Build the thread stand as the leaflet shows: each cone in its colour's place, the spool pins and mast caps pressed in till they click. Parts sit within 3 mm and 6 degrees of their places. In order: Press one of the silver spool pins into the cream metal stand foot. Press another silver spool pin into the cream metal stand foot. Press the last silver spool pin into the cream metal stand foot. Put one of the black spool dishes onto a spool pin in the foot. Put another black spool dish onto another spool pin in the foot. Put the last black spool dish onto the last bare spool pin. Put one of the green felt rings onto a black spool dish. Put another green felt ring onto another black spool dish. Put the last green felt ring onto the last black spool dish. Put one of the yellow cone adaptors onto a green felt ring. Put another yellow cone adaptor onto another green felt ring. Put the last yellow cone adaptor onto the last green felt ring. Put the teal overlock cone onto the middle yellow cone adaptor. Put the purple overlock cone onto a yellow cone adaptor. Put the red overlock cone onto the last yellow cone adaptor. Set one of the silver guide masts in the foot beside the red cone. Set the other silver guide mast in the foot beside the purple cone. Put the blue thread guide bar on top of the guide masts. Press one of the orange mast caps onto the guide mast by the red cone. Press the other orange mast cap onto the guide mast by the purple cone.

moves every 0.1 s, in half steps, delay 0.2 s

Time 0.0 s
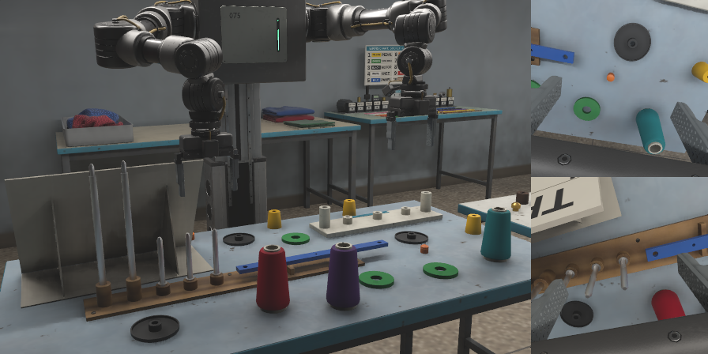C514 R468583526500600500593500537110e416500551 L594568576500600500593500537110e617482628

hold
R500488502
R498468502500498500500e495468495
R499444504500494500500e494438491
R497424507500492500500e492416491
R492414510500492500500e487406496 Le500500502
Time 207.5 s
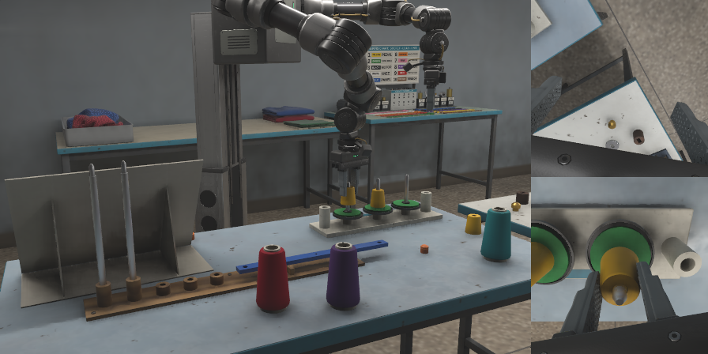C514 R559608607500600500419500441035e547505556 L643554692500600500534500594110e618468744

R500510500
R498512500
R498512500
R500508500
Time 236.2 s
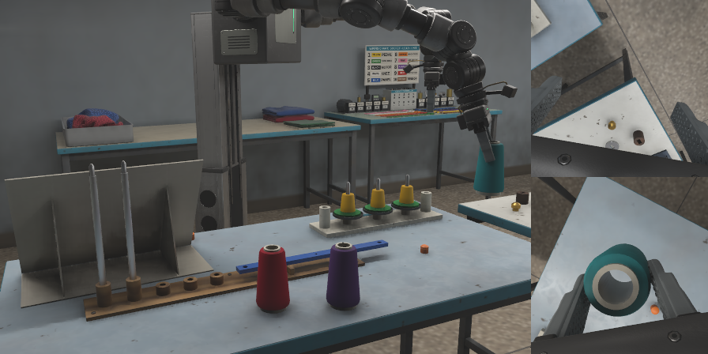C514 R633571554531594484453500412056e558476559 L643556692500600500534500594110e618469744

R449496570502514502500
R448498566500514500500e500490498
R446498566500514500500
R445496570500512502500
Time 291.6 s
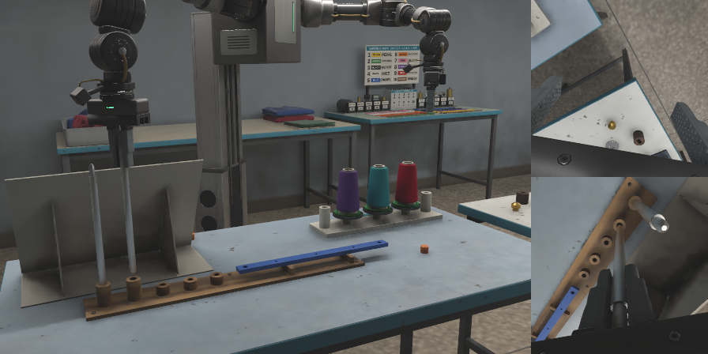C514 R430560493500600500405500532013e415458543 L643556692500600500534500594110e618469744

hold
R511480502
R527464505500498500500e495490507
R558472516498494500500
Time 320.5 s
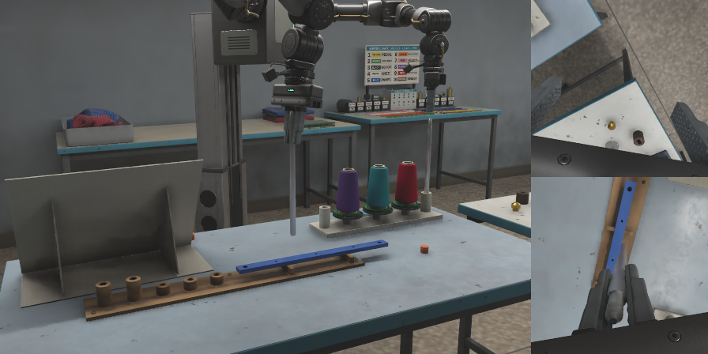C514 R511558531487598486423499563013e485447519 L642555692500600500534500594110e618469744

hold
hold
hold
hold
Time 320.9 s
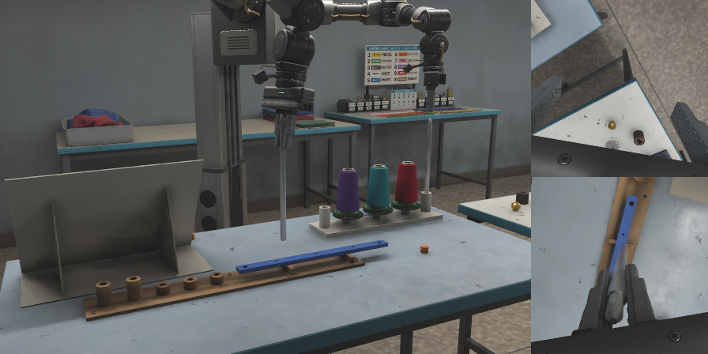C514 R510558530487598485423499563013e480448519 L643556692500600500534500594110e618469744

hold
R496498499
R495496497
R495496497500502500500
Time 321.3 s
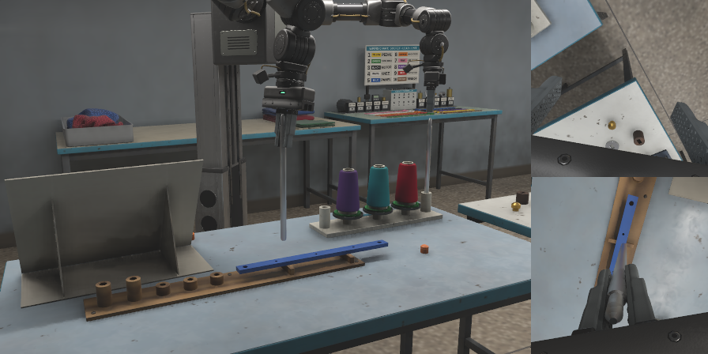C514 R510558529487598485423499563013e480448519 L642556692500600500534500594110e618469744

R491494495500504500500
R488494492500506500500e486494502
R486494490500506500500e486492502
R484492489498506500500e482494501
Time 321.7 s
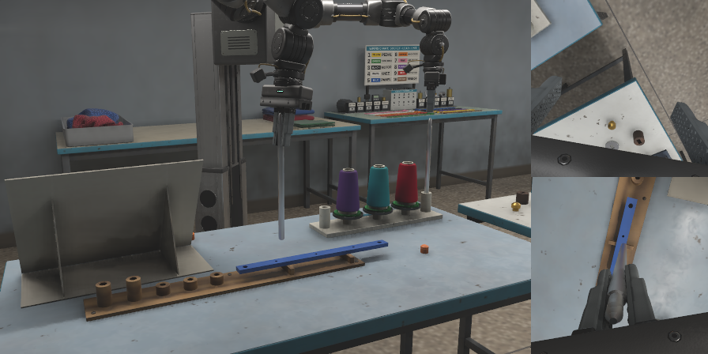C514 R508558528487598486424499565013e477448519 L643556692500600500534500594110e618469744

R482492491498506500500e476496502
R480492491500508500500e474496502
R478492492500510500500e472496503
R476494492500510500500e472496503
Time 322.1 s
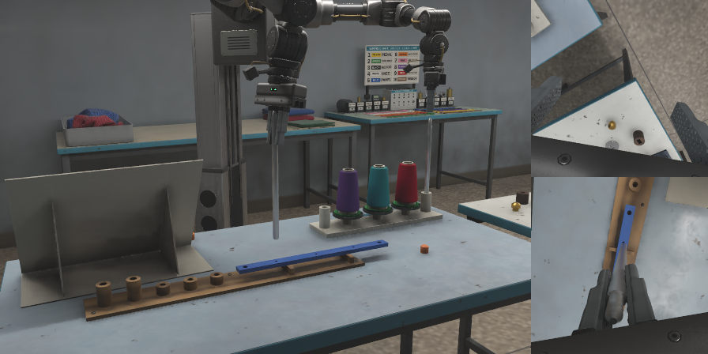C514 R504556526486598486428500569013e472447519 L643556692500600500534500594110e618469744

R473496495500510500500
R473496495500512500500
R471500499500512500500e466514504
R472504505500512502500e464526502
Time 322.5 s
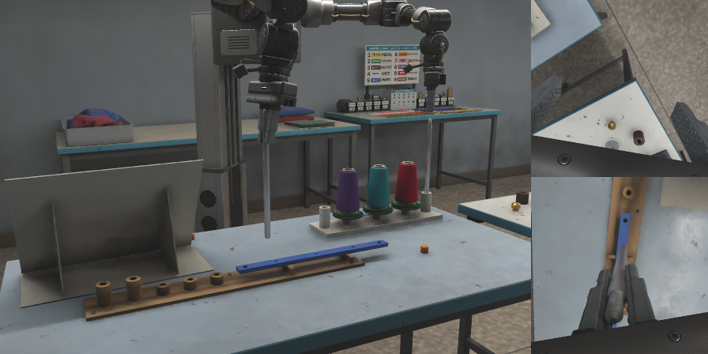C514 R499555524486598487434500575013e465447520 L643556692500600500534500594110e618469744

R477506508500510500500e466536502
R481508509498510500500e468540502
R488510510498508500500e474544500
R490512514500508500500e476546500
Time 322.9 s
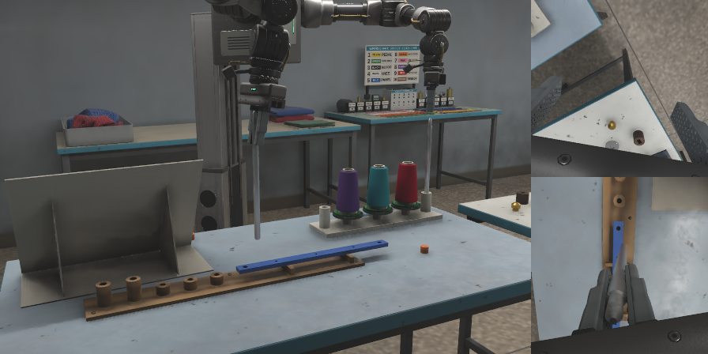C514 R494556525484598488440500580013e457454521 L643556692500600500534500594110e618469744

R495512515500506500500e486542500
R497514519500506500500e492544499
R498516523e496542499
R504514522500502500500e502536498
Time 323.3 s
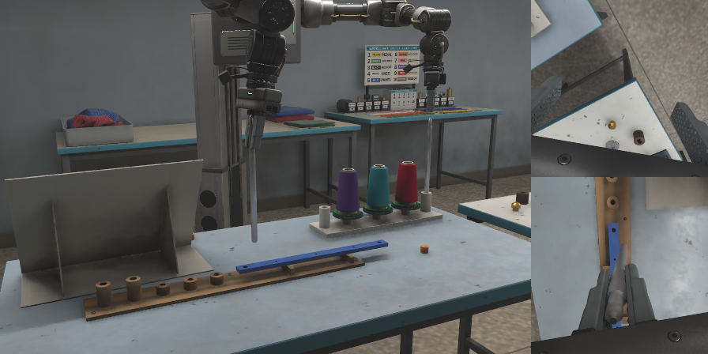C514 R492560529484598489444500583013e453464521 L642556692500600500534500594110e618469744

R506518523
R509510519
R506506513
R503504508e504508497
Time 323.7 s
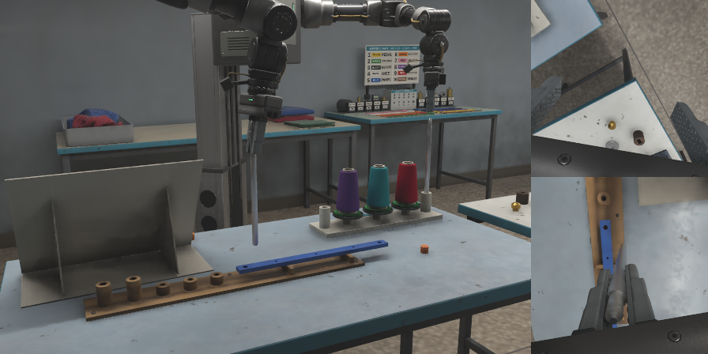C514 R494563533484598489445500584013e455472520 L643556692500600500534500594110e618469744

R503502506
R503502506e506502497
R503504506
R507502507
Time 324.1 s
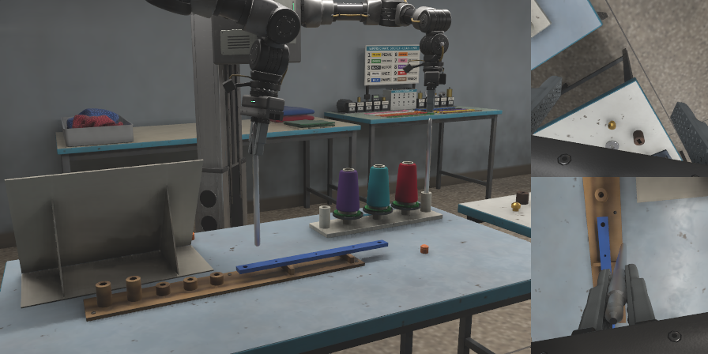C514 R494564535483598489445500584013e456473520 L642556692500600500534500594110e618469744

R508506513
R513508518500498500500
R516508520
R518506519500496502500
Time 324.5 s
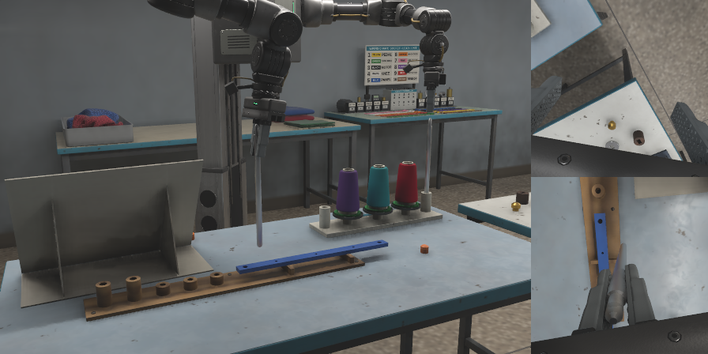C514 R497565537485598490444500583013e458475520 L643556692500600500534500594110e618469744

R528506522500492502500e551502489
R552502530500486500500e585492487
R565492525500478500500e596484490
R565476509498476500500e578476493
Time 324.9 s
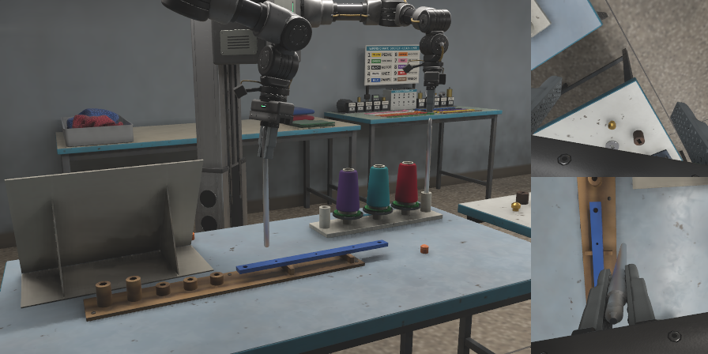C514 R503567542485598489440499580013e469476518 L642556692500600500534500594110e618469744

R546470494498482500500e542474497
R526474487500488500500e518468497
R513480483500492500500e506468499 Le502500500
R509480482500494498500e502472500 Le502500500
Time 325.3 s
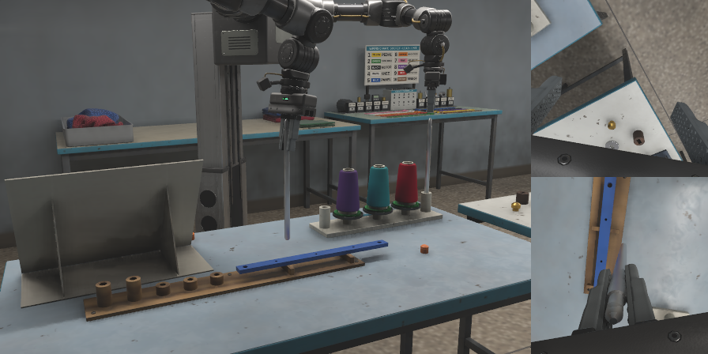C514 R513562542486598487429500571013e481470517 L643556692500600500534500594110e618469744

R509480484500494500500e498474500
R510480486500494500500e496476501
R508482486e496478501
R504482485498498500500e496480501
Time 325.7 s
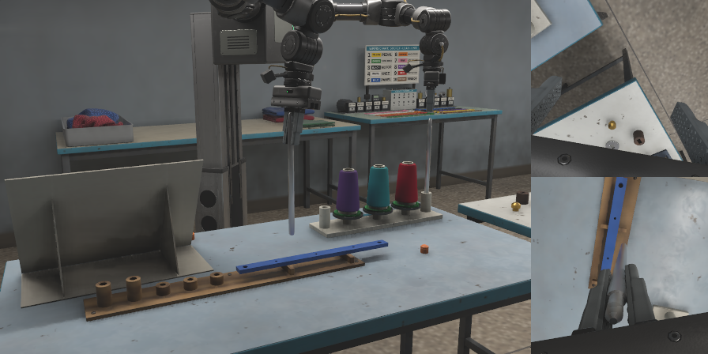C514 R515558538487598486426500567013e481464517 L643556692500600500534500594110e618469744

R502482486500498500500e496480503
R502484487500498500500e494484501
R502486487e494488501
R500488490e494490501
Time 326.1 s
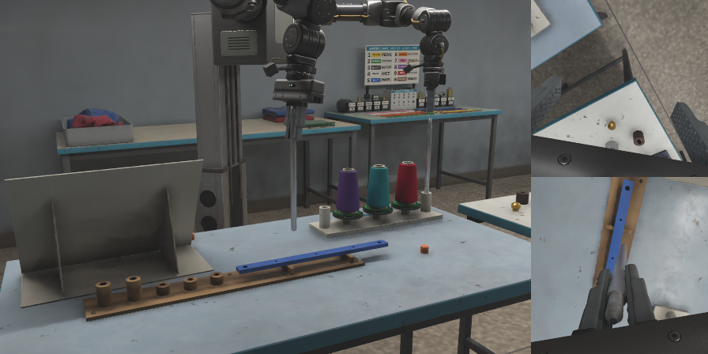C514 R516554535487598486425500566013e479460517 L643556692500600500534500594110e618469744

R501490494500498500500e494492501
R501492496e496492501
R499494496
hold
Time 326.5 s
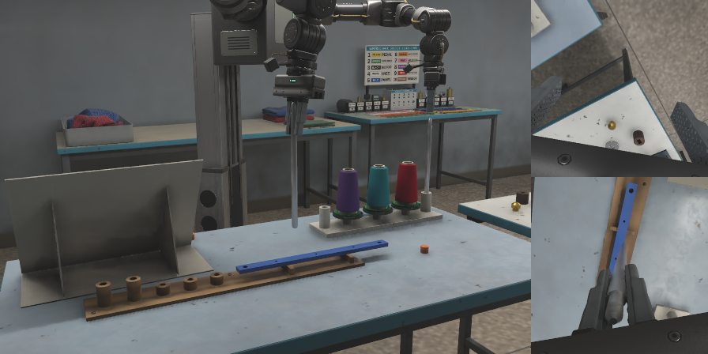C514 R516552534488598486424500565013e478458517 L643556692500600500534500594110e618469744

hold
hold
R515500516500502500500
R532502533500506500500
R553506550500510500500
